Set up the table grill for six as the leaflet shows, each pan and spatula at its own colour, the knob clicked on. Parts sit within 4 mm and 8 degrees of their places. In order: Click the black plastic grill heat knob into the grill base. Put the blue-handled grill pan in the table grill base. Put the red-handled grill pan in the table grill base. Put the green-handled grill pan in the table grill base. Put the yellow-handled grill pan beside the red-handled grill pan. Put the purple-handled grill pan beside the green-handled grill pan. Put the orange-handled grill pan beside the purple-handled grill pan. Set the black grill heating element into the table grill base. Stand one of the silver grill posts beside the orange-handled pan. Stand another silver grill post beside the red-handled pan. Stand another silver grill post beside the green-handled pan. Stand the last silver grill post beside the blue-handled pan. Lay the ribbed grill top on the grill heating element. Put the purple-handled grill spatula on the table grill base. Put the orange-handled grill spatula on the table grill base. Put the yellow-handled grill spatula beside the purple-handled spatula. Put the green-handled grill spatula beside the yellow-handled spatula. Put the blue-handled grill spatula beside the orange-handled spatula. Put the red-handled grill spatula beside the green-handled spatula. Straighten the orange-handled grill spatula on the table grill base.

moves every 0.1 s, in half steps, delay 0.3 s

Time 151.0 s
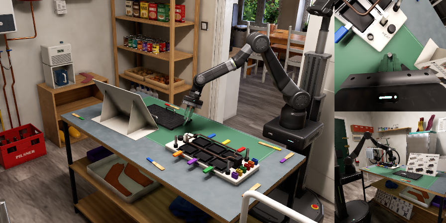C524 R529699655470587462405471508012e621590672

R528502464478506488500
R515500483489502493500
R507498496
hold
hold
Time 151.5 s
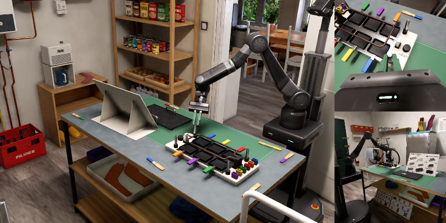C524 R539699638479571433404498528012e620591674

R502500501
hold
R500502500
R502504501
R502506501
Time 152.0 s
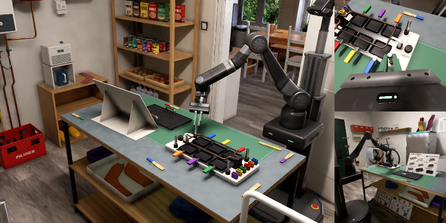C524 R540699638480571432404500528012e619592674

R502508501
R501508502
R502508501
R502506501
R502506501
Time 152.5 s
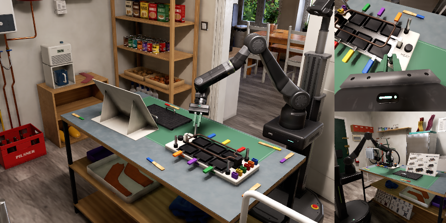C524 R540701638480571432404500528012e618593674

R502508501
R502508499
R502506499
R504504501
R504500501
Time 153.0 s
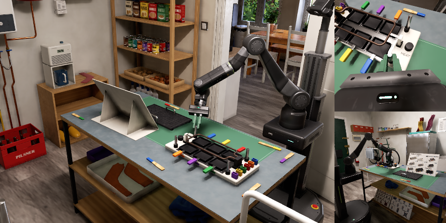C524 R539704638480571432404500528012e617594674

hold
hold
R502498499500500500514
R502498499500500500513
R502498501
hold
